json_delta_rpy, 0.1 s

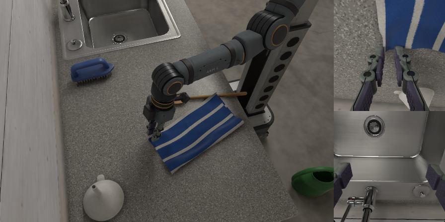R 641 -216 160, 0 0 -100, 0 100 0, 106. L 626 431 42, 23 9 -97, -31 95 2, 15. Camera 692 818 765, -15 -53 -84, -96 28 0

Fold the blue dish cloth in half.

{"right": {"position": {"x": -0.3, "y": 0.1, "z": 0.2}}, "left": {"position": {"x": -8.5, "y": -2.9, "z": 7.1}, "rotation": {"roll": 1.3, "pitch": -3.4, "yaw": 0.0}, "grip": 0.20}}
